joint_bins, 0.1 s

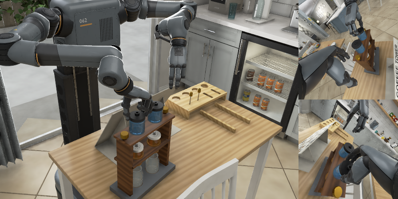R joints 68 67 -62 101 113 -60 -42, 576 -135 354, 1 0 -100, 13 99 0, 51, tips 16 12 124, 26 78 124, 6 80 124, -13 42 57. L joints 57 75 -54 131 69 -58 32, 520 101 390, 0 0 -100, -75 66 0, 73, tips 17 -2 123, 28 -91 124, 6 -91 124, -13 -40 66. Torso joints 741. Base. Camera 1259 -703 937, -64 58 -51, 66 75 3

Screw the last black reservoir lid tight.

128 133 124 137 116 138 150 94 128 128 128 128 128 128 128 128 128 128 128 128 128 128 128 128 128 128 128 194 128 128 128 128 128 128 128 128 128 128 128 128 128 128 128 128
